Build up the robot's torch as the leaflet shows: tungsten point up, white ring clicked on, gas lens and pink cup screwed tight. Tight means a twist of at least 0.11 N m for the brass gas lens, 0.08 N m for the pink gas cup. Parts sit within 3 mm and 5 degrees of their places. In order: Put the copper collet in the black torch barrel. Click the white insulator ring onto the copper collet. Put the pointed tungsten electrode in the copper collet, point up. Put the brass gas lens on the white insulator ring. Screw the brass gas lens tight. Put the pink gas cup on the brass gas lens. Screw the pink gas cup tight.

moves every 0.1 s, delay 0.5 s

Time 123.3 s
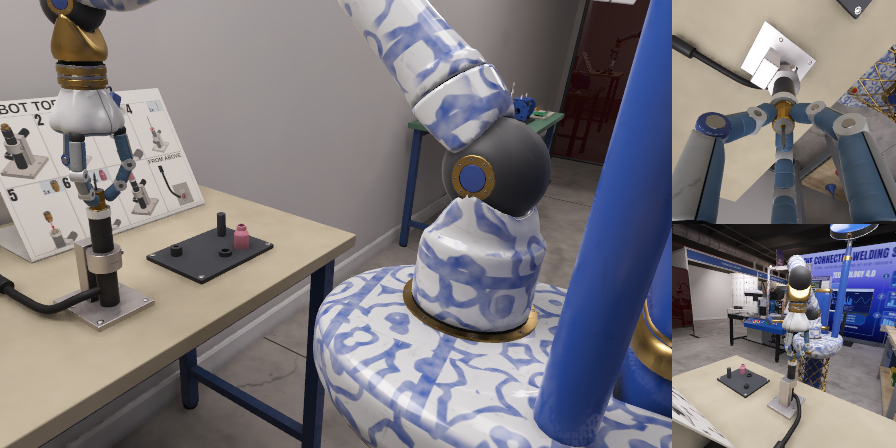C523 R417568417501600500585499447015t500484647i514507646m487508647e494480413

R500499500500551500500
R500499500499551500500t500512494
R501499500499550500500
R501499500500550500500
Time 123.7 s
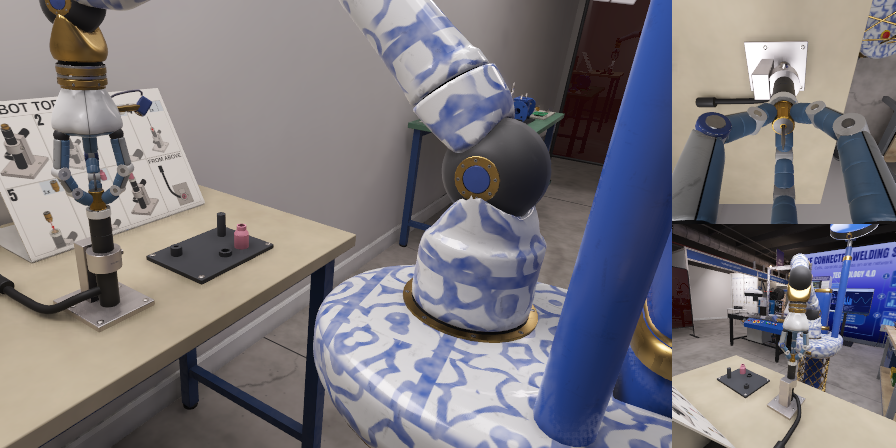C523 R417568417501600500526500404015t500484646i514507646m487508647e493478407

R501499500500550500500
R501499500500550500500
R501500500500551500500
R501500500499551500500
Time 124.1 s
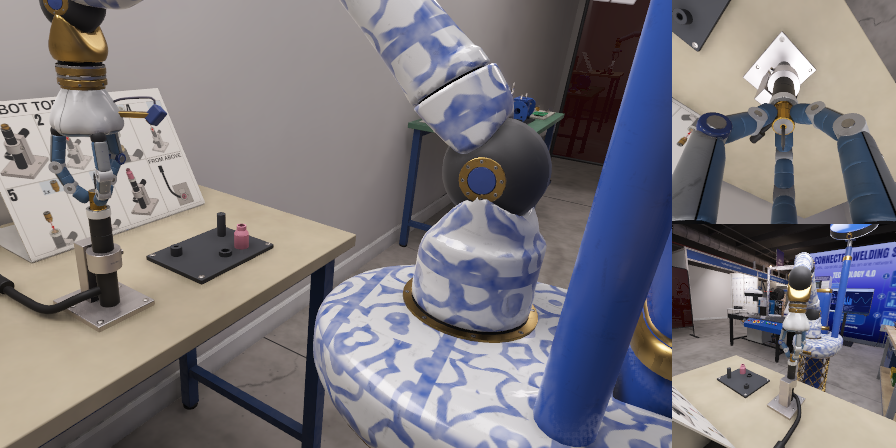C523 R417568417501600500451500413015t500484646i513508646m487508647e492477403

R501499500499550500500
R501499500500550500500
R501499500500550500500
R501499500500550500500
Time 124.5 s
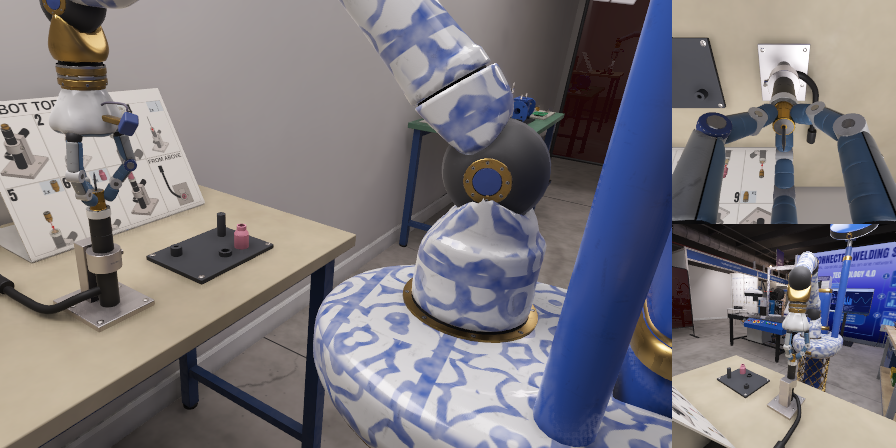C523 R417568417501600500404501473015t500484646i513508646m487508647e491476398

R501500500500551500500
R500500500500551500500
R500499500500550500500
R501499500500550500500
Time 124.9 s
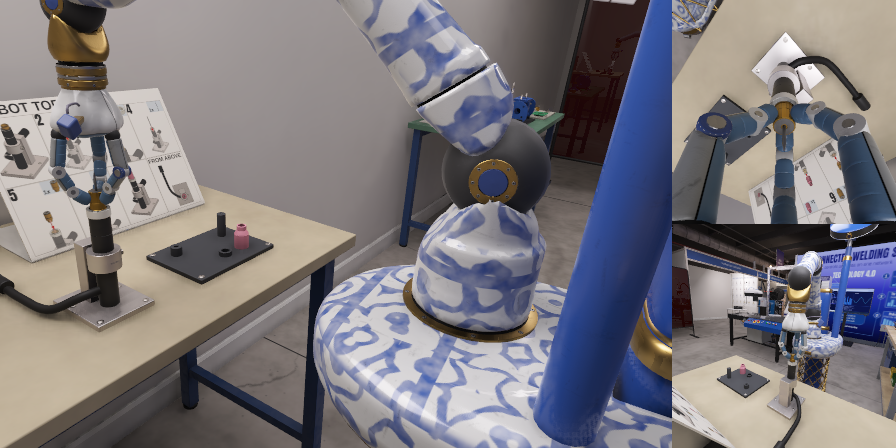C523 R417568417501600500413501549015t500485646i514508646m487508647e489476393

R501500500500550500500
R500500500500549500500
R500499500500542500500t500511495i484493491m513488491
R500499500500535500500t500508497i488497494m507488494
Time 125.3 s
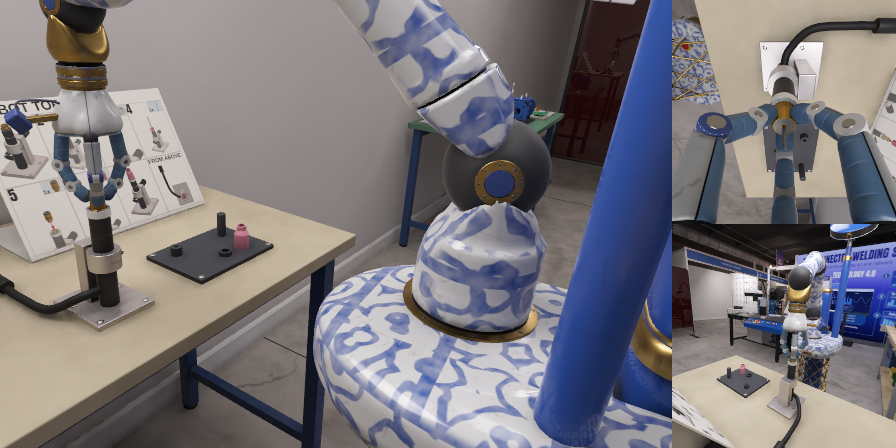C523 R417568417501600500472500596015t500484646i514508646m487508647e488476389

R500500500500532500500i487499495
R500500500500532500500i487500495m506487494
R500500500500531500500t500509496i486501494m507486493
R500500500500529500500t500510495i483500493m508485492
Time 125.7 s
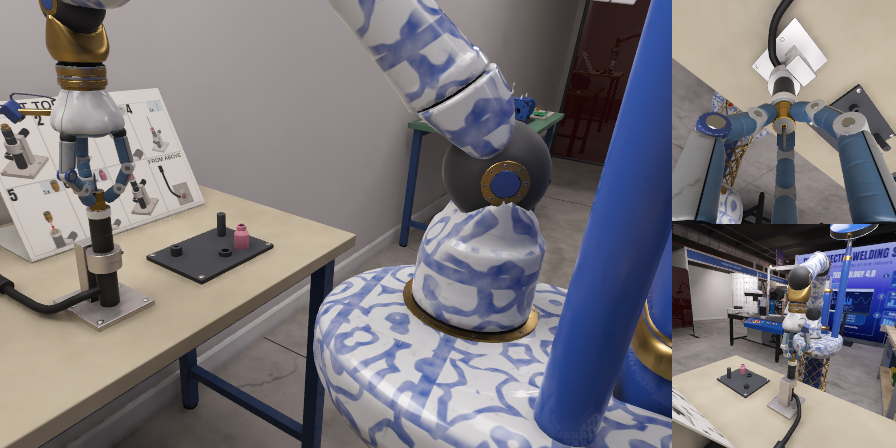C523 R417568417502600500546499589015t500484646i515505646m489510646e486477384

R500499500500518500500t500511494i483500492m509483491
R501499499501506500500t500512494i482501493m509481491
Ri482502493m508480491
R500499499500500500500i482503493
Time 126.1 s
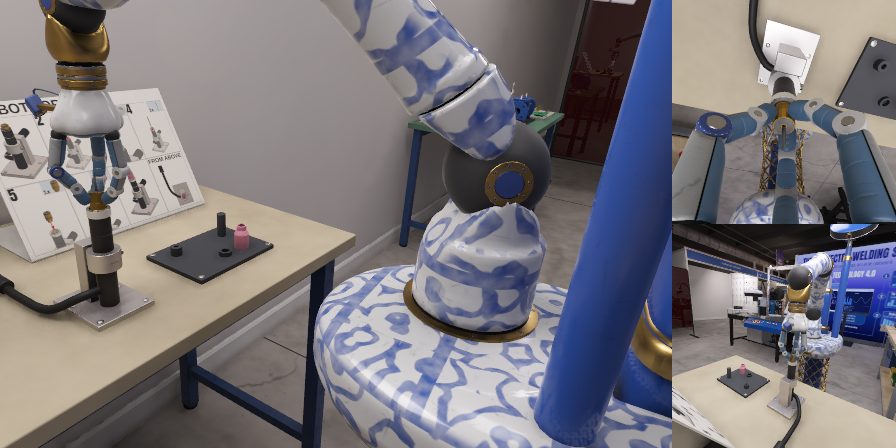C523 R417568417501600499583499556015t500484647i515504646m489510646e485478382

hold
Rt500509496i488499495m509488493
Rt500503499i495501499m502495499
R501498499t500499500i500501500m499500500
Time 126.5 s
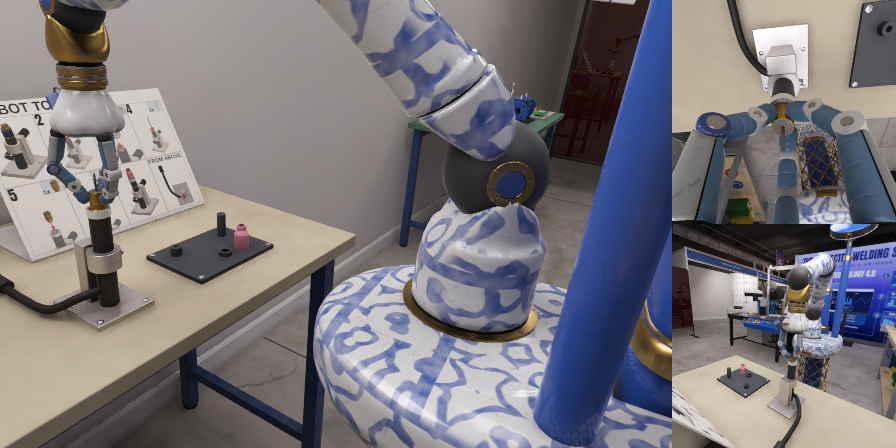C523 R417568417501600500593499537015t500484646i514503645m490511646e485478380

Rt500499500i501501500m498500500
R500496500t500498500i501502500m498500500
R500489500t500498500m497500500
R501480500t500495500i503504500m494502500
R503472502501499502500t500490500i508508500m488503500
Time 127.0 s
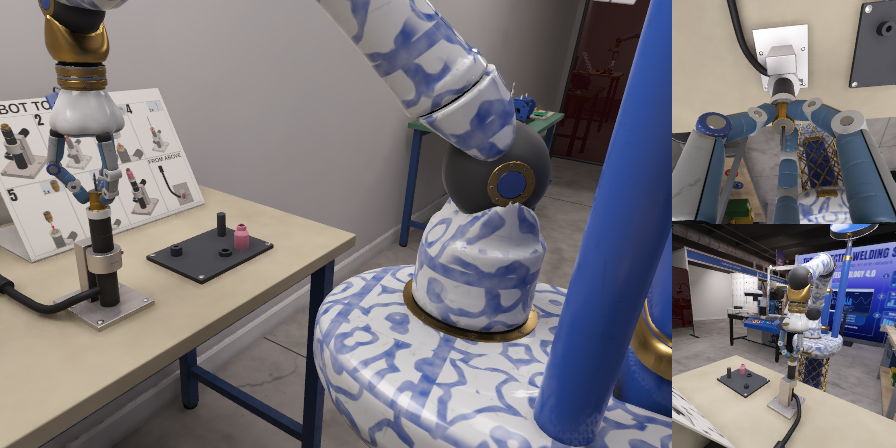C523 R417568417501600500593499537017t500483647i516503646m490512647e485478380

R505468506503497504500t500491500i508508500m489503500
R511475513505494508500t500494500i506507500
R516487520508492511500m496500500
R518493523509491511500
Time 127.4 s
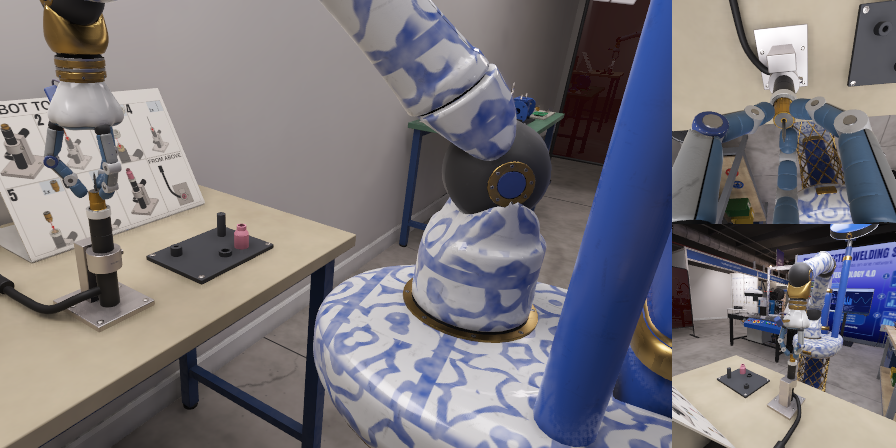C523 R417563417501600500593499537022t500480647i518505646m486513646e486477380

R518497522510490511500
R517500522511490511500
R517501522511490510500
R518502523511489509500
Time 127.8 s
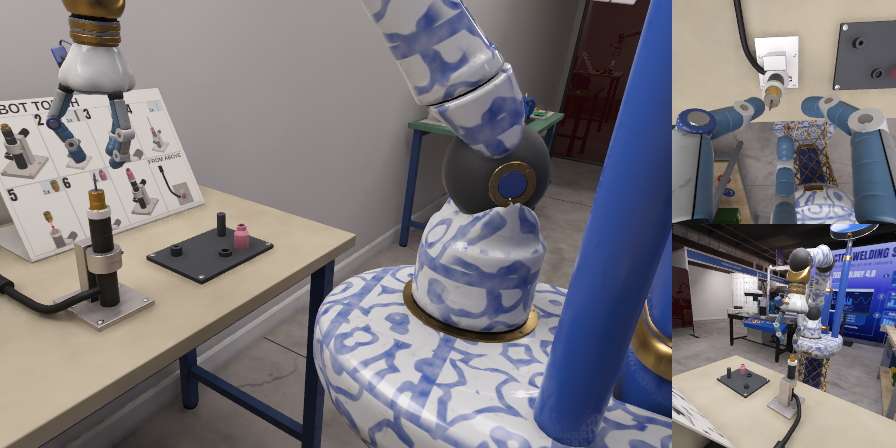C523 R421553423489599507589507545042t500471647i525514646m475515646e497468380

R518503523511488508500
R519505524511488506500
R519507525512487504500
R519509527512486502500
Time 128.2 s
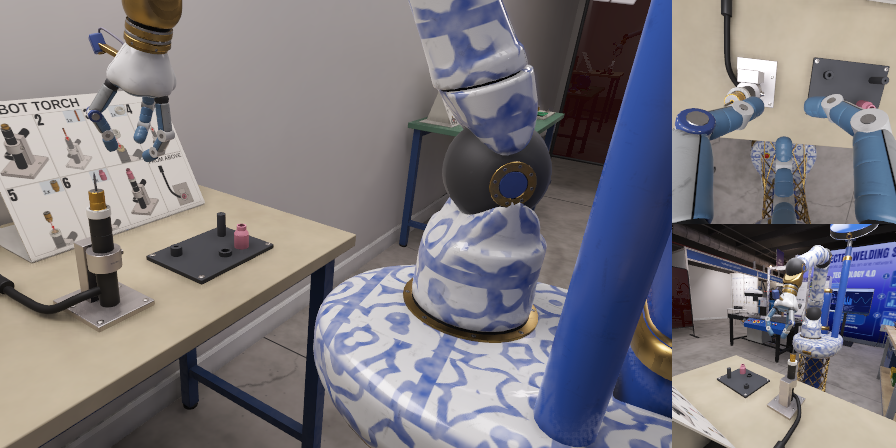C523 R429552433471594519579512560043t500471647i526515646m474515647e510461381

R520511528511486500500
R520514528509486497500
R519515527509485495500
R518517526508485493500
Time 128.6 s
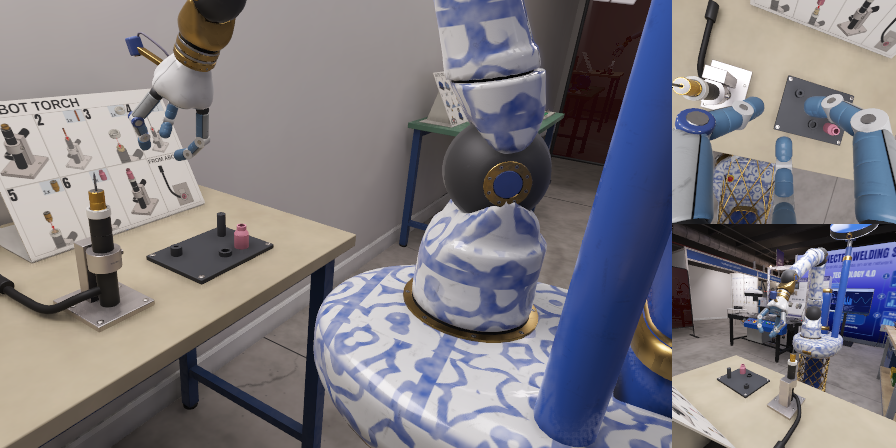C523 R436554442459587527567509574043t500471647i526515646m474515647e518458383

R517519525506485492500
R515521523503486490500
R514521521502487488500
R512522518501487487500
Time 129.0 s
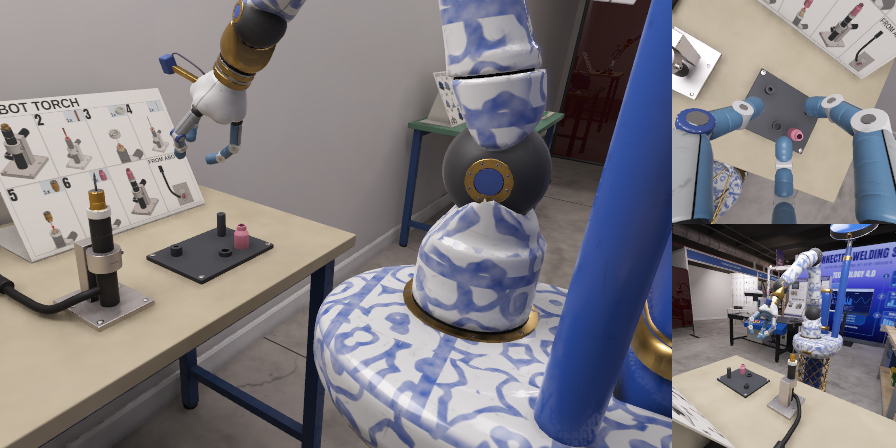C523 R445561456454583530546494589043t500471647i526515646m474515647e521458392

R509523516499488487500
R508523514497489486500
R507524512496490486500
R505525510495490486500
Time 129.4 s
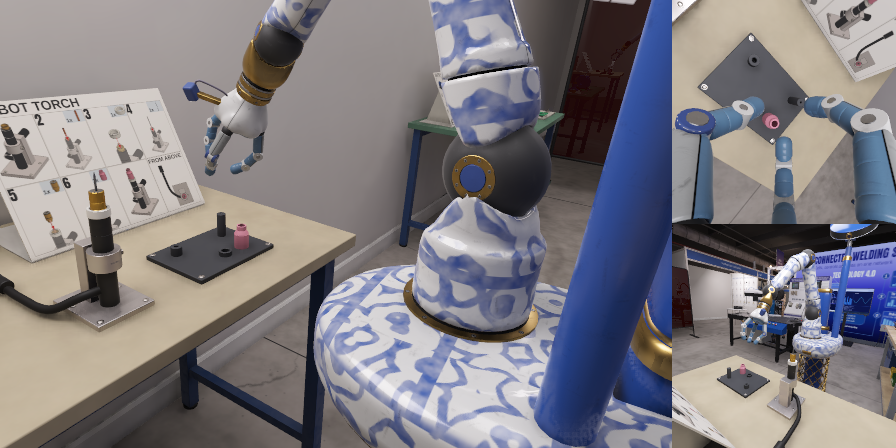C523 R453570466461588525524483596043t500471647i526515646m474515647e518462402

R503526508494490486500
R502527506494491487500
R501527505494492488500
R500523503495493490500
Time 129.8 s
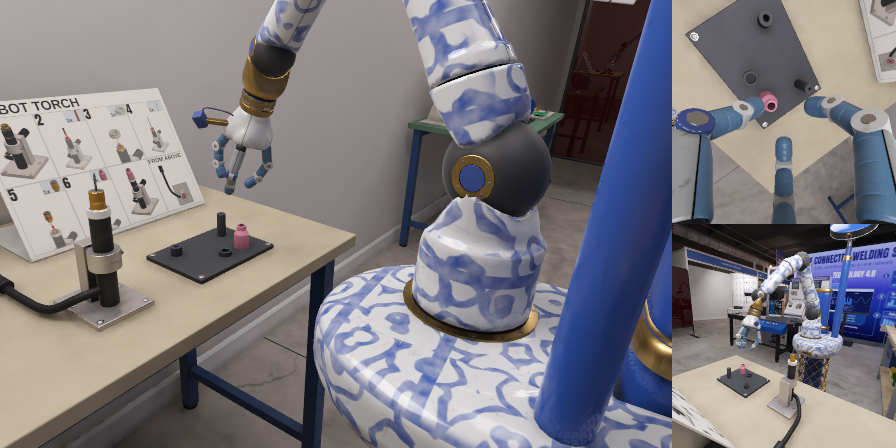C523 R457581472476596515503485599043t500471647i526515646m474515647e509469411

R500517502497495493500
R501509500498498497500
hold
hold
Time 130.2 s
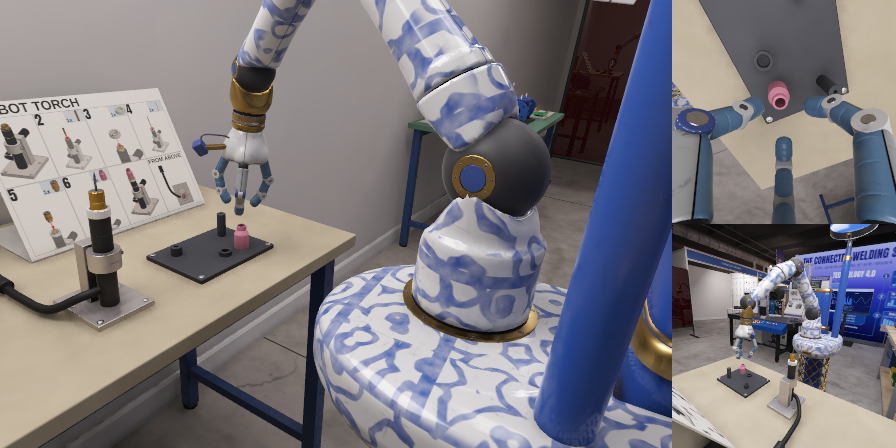C523 R459593474495600503486496599043t500471647i526515646m474515647e499480419

hold
R499501500
R499503500
R499505500
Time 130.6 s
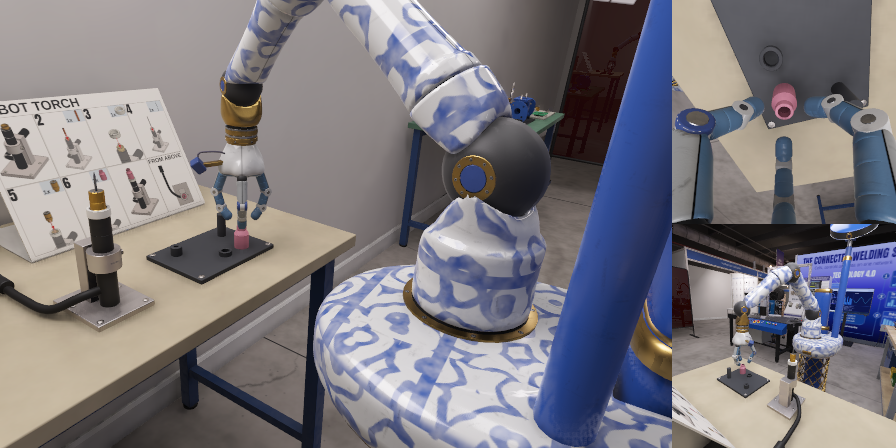C523 R459597475501600499482501598043t500471647i526515646m474515647e495485421

R500505501
R500505501
R500505500
R500505500
R500505500
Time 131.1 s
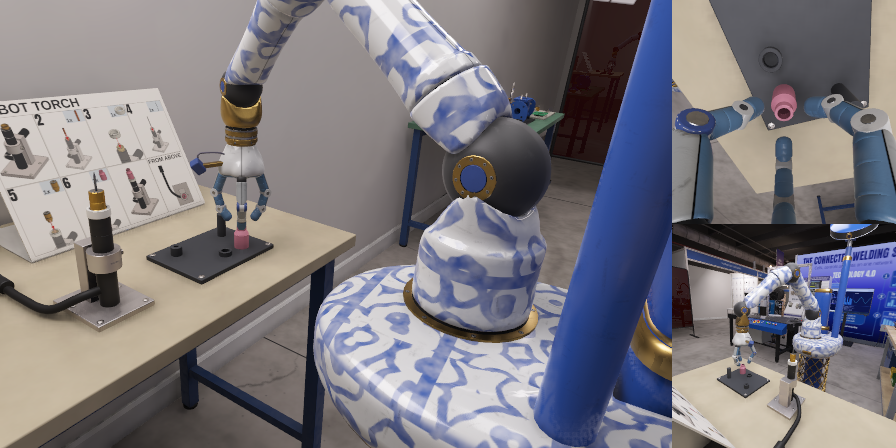C523 R459598475501600499482501598043t500471647i526515646m474515647e495486422

R500506500
R500506500
R500505500
R500505500
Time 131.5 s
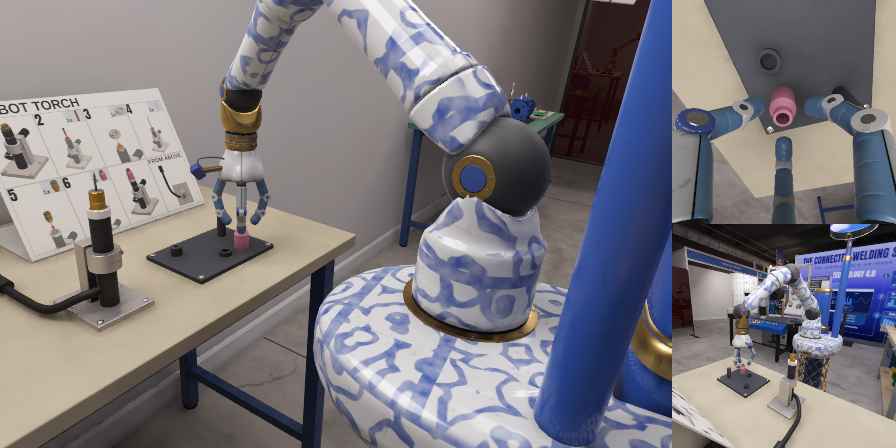C523 R459601475501600499482501598043t500471647i526515646m474515647e494487423

R500505500
R500505500
R500505500
R500505500
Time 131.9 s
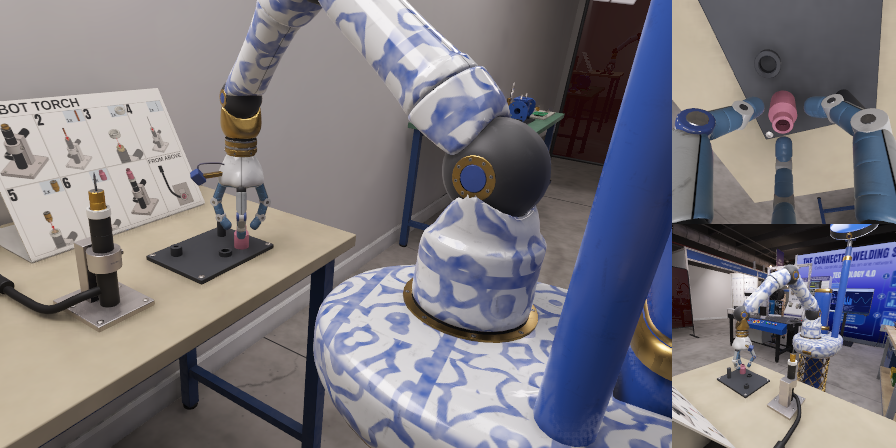C523 R459603475501600499482501598043t500471647i526515646m474515647e494488423

R500504500
hold
hold
hold
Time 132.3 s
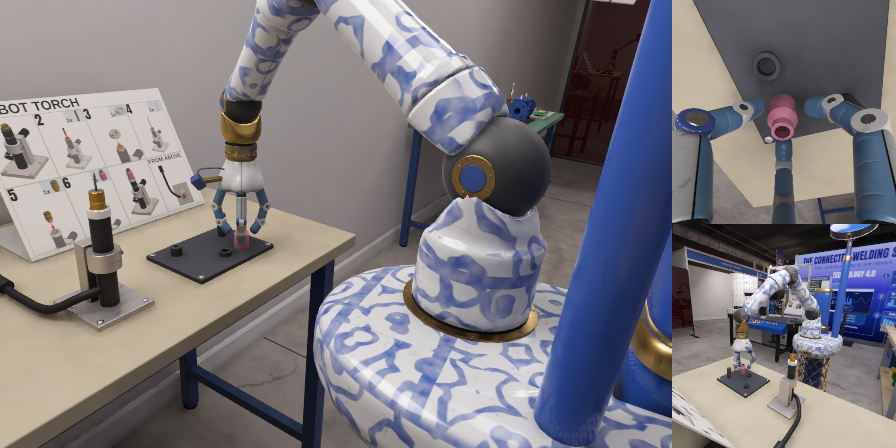C523 R459606475501600499482501598043t500471647i526515646m474515647e493490424

Rt500506500i496498500m504498500
hold
Rt500506500m504498500
Rt500506500i496498500m504498500
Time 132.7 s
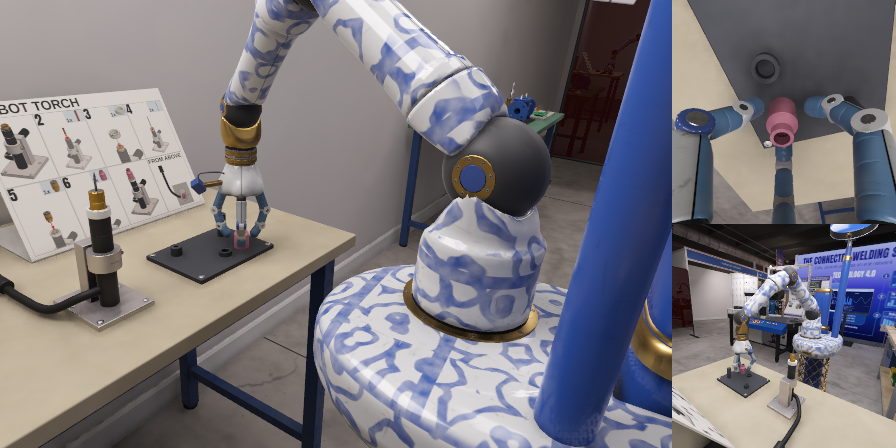C523 R459607475501600499482501598043t500471647i526515646m474515647e493490424

Rt500506500i496498500m504498500
Rt500506499i496498500m504497500
Rt500501499i496498500m502499500
Ri496498500m500500499
Rt500503499i498499499m503498498
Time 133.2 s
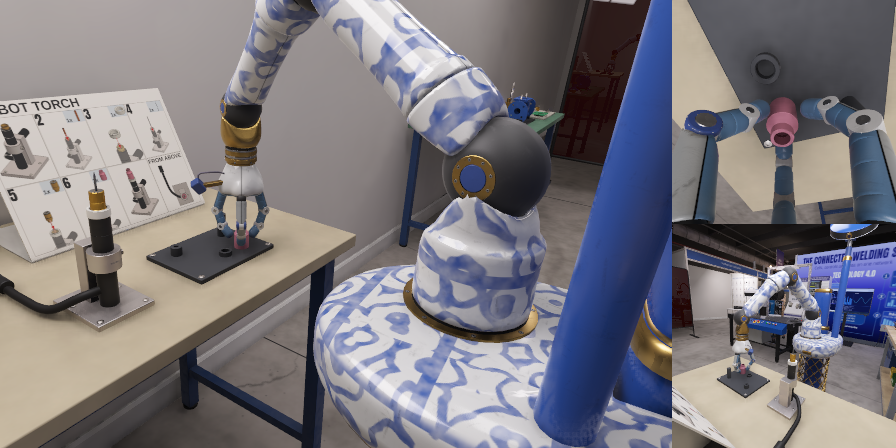C523 R459607475501600499482501598032t500478647i522512646m479512647e493490424

Rt500507498i495497498m508495497
Rt500508497i494496496m509494496
hold
R500496499m508495497
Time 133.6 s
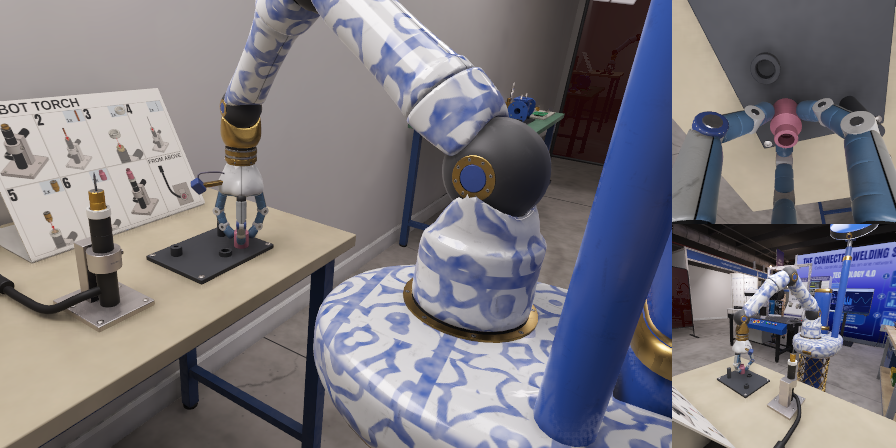C523 R459607475501600499482501598026t500480647i518511647m480512647e493490424

R500489498
R497481494500497500500
R491472486500494500500
R485467478500491500500
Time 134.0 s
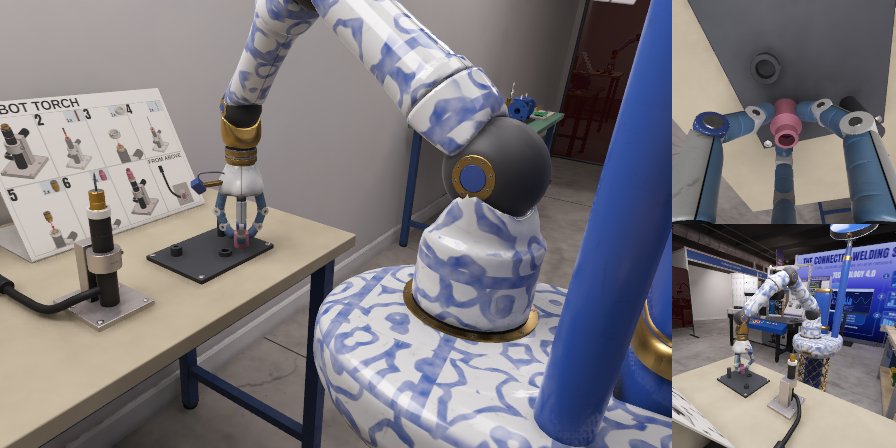C523 R459607475501600499482501598024t500482646i518510646m481511646e493490424

R481465472500489499500
R479466470500487499500t500507497i492495497m510494496
R478467469500486500500t500508497i491495496m511493495
R478467469500485500500t500509497i490494496
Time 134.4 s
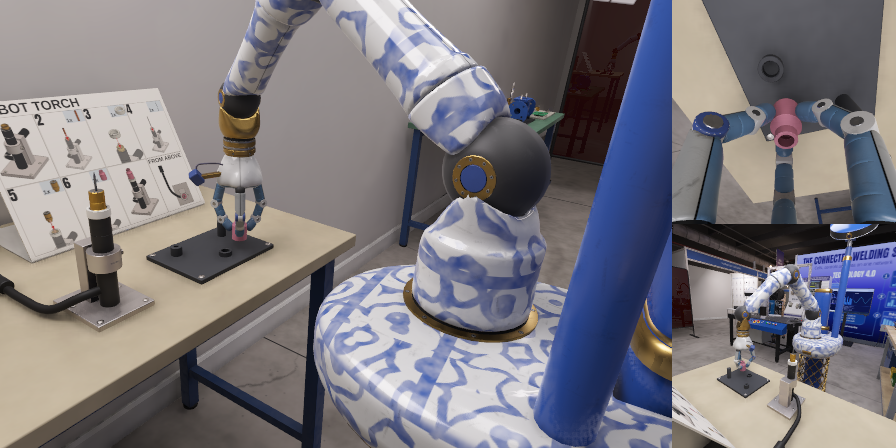C523 R457599472500600499477501597024t500482646i518510646m481511647e494485420

R478467468500484500500
R478468467499484500500t500509496
R478469467499484499500t500507497i492495497m510494496
R477470466500484499500t500508496i491495496m511493495
